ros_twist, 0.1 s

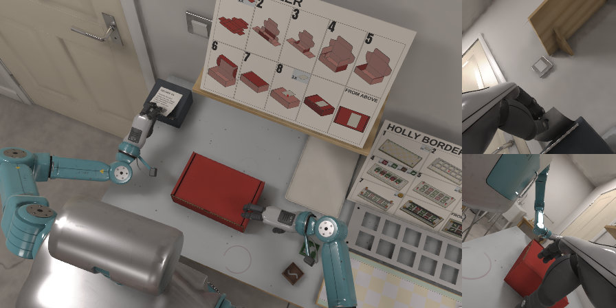R 364 -169 948, -2 42 -91, -4 91 42, 90, tips 15 -5 125, 21 99 126, 4 99 126. L 535 256 972, 90 5 -44, -44 -3 -90, 0, tips 15 -41 123, 22 -51 125, 4 -52 125. Base. Camera 9 -245 2281, 35 17 -92, 44 -90 0

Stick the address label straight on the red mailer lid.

right_twist: {linear: {x: 0.000, y: 0.000, z: 0.000}, angular: {x: 0.00, y: 0.00, z: 0.00}}
right_gripper: {position: 0.089}
right_thumb: {thumb_x: 0.000, thumb_y: 0.000, thumb_z: 0.000}
right_index: {index_x: 0.000, index_y: 0.000, index_z: 0.000}
right_middle: {middle_x: 0.000, middle_y: 0.000, middle_z: 0.000}
left_twist: {linear: {x: 0.025, y: 0.006, z: 0.096}, angular: {x: 0.00, y: 0.00, z: 0.00}}
left_gripper: {position: 0.000}
left_thumb: {thumb_x: 0.000, thumb_y: 0.000, thumb_z: 0.000}
left_index: {index_x: 0.000, index_y: 0.000, index_z: 0.000}
left_middle: {middle_x: 0.000, middle_y: 0.000, middle_z: 0.000}
cmd_vel: {linear: {x: 0.000, y: 0.000}, angular: {z: 0.00}}
